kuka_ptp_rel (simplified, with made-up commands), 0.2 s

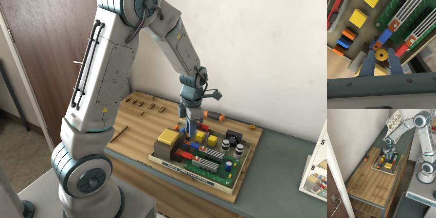R joints 19 21 10 124 -6 36 -143, 456 -77 121, -1 0 -100, -68 -74 0, 24. Torso joints 555. Base. Camera -158 -390 702, 67 47 -57, 56 -83 -2

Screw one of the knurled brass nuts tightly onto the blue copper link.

PTP_REL {A1 7.60, A2 2.29, A3 4.62, A4 -1.49, A5 -3.81, A6 -0.13, A7 -18.40}
GRIP(0.0)
